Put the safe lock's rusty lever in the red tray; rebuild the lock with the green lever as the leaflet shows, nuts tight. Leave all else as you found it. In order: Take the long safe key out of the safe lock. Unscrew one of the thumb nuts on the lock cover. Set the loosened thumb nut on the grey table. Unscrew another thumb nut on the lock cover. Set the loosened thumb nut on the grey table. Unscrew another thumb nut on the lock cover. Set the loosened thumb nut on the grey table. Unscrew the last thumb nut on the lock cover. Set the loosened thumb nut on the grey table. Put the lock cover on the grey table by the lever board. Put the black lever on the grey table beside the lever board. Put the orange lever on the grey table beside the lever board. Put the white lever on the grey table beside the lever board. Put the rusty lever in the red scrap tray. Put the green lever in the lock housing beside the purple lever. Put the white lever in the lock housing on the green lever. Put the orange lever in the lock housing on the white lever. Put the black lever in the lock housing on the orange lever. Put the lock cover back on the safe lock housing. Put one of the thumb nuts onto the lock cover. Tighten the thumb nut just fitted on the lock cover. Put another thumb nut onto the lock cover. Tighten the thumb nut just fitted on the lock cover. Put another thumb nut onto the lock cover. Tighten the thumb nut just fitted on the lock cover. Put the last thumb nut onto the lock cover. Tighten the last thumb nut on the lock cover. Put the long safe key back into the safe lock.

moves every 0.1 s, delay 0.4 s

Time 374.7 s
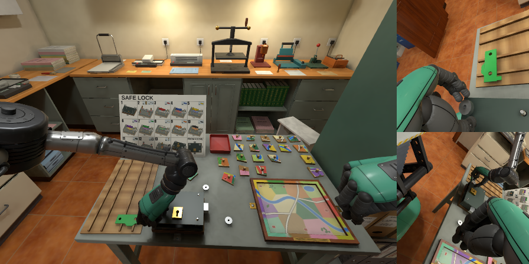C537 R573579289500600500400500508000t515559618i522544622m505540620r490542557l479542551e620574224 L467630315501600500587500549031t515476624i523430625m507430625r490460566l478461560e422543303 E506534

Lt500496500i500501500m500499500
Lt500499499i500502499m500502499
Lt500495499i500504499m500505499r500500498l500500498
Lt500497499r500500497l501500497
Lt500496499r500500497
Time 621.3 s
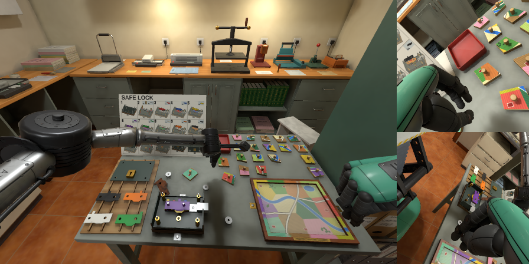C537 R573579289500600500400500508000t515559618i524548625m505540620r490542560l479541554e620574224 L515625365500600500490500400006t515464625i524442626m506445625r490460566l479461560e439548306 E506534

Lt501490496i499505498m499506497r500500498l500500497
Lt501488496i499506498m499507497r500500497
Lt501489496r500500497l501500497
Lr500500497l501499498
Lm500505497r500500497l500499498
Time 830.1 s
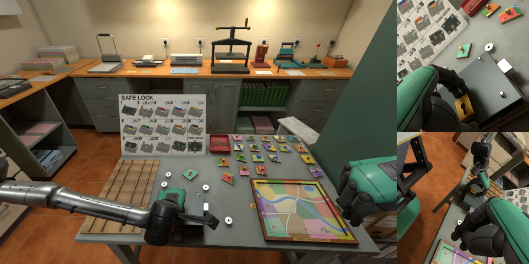C537 R573579289500600500400500508000t515559618i524548625m505540620r490542560l479541554e617577225 L483630317493600505496505400046t515484625i524423625m506423625r490460566l478461559e403558290 E506534

L502494503498498497500t500499499m500499500
L505493507499495498500t500495499i500502500m500502500r500500499
L508491513499491499500t499498500r501500500
L513491518500488500500t500495500i500502500r500500499
L516492521500487500500t500489498i499506499m500505499r500500497l501499498
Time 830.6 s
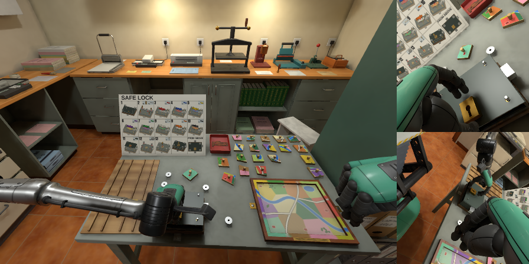C537 R573579289500600500400500508000t515559618i524548625m505540620r490542560l479541554e617577225 L483626317499600501497501400046t516484625i524423625m506423625r490460566l478461559e401556289 E506534

L519496524500486500500t500498500i500501500m500501500r499500500l501500500e532503518
L521500527500485500500t500495499i500504500m500504500r500500499l500500499
L521502529500484500500t500506501i500499501m500499501r500500502l500500501
L520503530500484500500t500503501
L520503531501485500500t500504501i500499500m500499500
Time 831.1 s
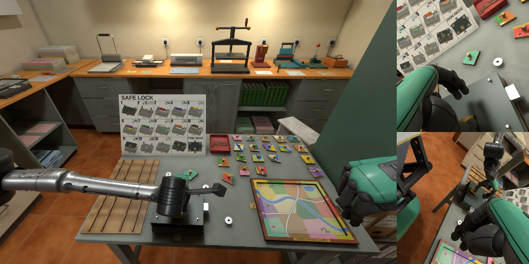C537 R573579289500600500400500508000t515559618i524548625m505540620r490542560l479541554e617577225 L489622326501600500516500401033t515475623i523427625m506427624r490460564l479461558e411558296 E506534

L519504531501485500500m500501500e538504509
L518506528500485500500i500501500m500501500
L516510524500487500500
L511517516501493500500
L506523509
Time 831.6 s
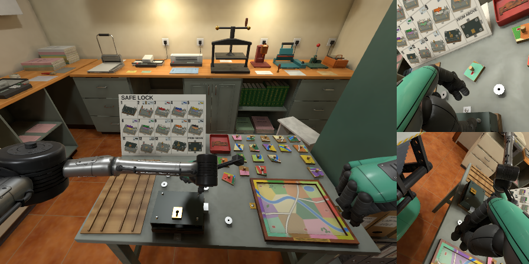C537 R573579289500600500400500508000t515559618i524548625m505540620r490542560l479541554e617577225 L500624341501600500543499410037t515479624i523427625m506427625r490460566l479461559e431561302 E506534

L502526504501500500500
L501525501
L500520500
L500515501e504504499
L501512500e504502499
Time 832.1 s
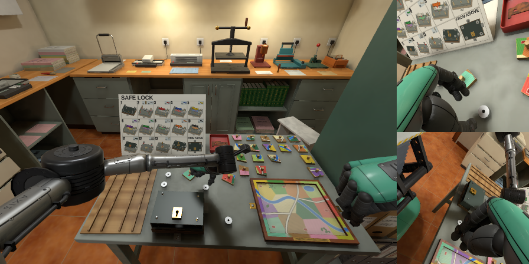C537 R573579289500600500400500508000t515559618i524548625m505540620r490542560l479541554e617577225 L506633351500600500556500417036t515479624i523428626m506428625r490460566l479461559e443566302 E506534

L501511499
L499511500
L499509501
L500505501
L500502500
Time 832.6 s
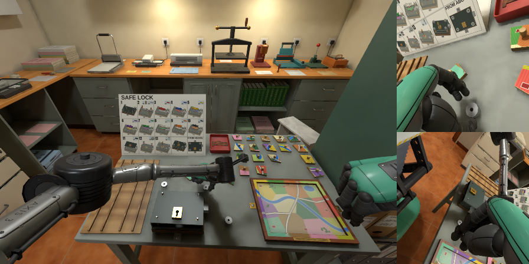C537 R573579289500600500400500508000t515559618i524548625m505540620r490542560l479541554e617577225 L507642351500600500556500417036t515479624i523428626m506428625r490460566l479461559e445569300 E506534

hold
hold
hold
hold
hold
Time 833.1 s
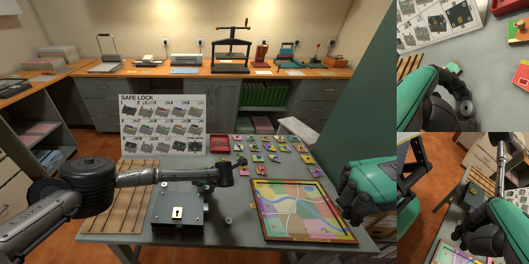C537 R573579289500600500400500508000t515559618i524548625m505540620r490542560l479541554e617577225 L507645351500600500556500417036t515479624i523428626m506428625r490460566l479461559e446570300 E506534

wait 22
Lt500499500i500501500
L501500499t500494499i500503499m500502499r500500499l500500499
Lt500498500i500502500m500502500r500500501l500500501
Lt500496500i500505500m500504500r500500501
Lt500497500l500500501
Lt500496500i500505500m500504500
Lt500496500i500505500m500504500r500500499
Li500505500m500504500
Lt500496500i500505500m500504500
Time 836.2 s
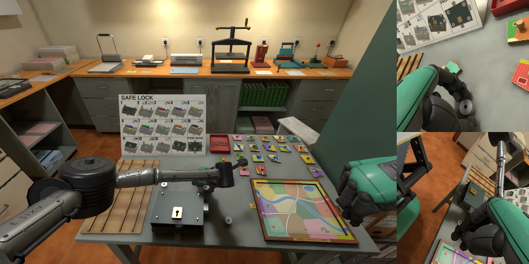C537 R573579289500600500400500508000t515559618i524548625m505540620r490542560l479541554e617577225 L507645351500600500556500417027t515474624i523433625m506431625r490460567l478461560e446570300 E506534

Lt500501500i500499500m500504500
Li500499499m500504500
Lt500498499i500503499m500499500
Lt500492498i500505499m500500499l501500499
Lt500491498i499506499m500501499r500500497l501500497
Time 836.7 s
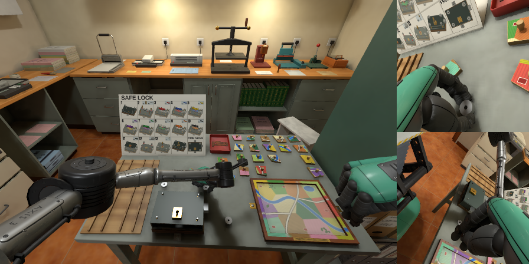C537 R573579289500600500400500508000t515559618i524548625m505540620r490542560l479541554e617577225 L507645351500600500556500417020t515472625i524437626m506437625r490460566l478461560e446570300 E506534

Lt501494499i499504499
L500498500t501494499i499505499m500503499r500500497l500500497
L500496500t501492499r500500497l500500498
L500493500l500500498
L500492500500499500500i499506498r500500497l501499498
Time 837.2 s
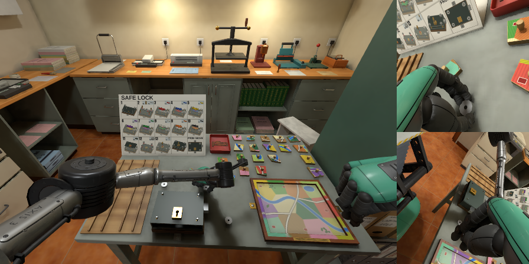C537 R573579289500600500400500508000t515559618i524548625m505540620r490542560l479541554e617577225 L507645351500600500556500417018t515471624i524438625m506437625r490460564l479461558e446570300 E506534

L500489500500498500500l501499498
L500482500500495500500
L500475500500493500500t502491498r500499498l500500498
L500470500500491500500e502488506
L499469498500489500500
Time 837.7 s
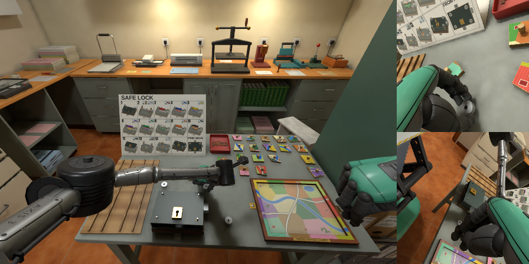C537 R573579289500600500400500508000t515559618i524548625m505540620r490542560l479541554e617577225 L507642351500600500557500418018t515471625i524438625m506438625r490460560l479460554e445569300 E506534

L498472496500488500500t502490497m500503499r500499499l500499499
L496479492499488500500t502489497i499507498
L493489485499488500500t502488497m500504499r499499499l500499499
L491496481500488501500r499499499l500499499
L491499480500488501500e497503499
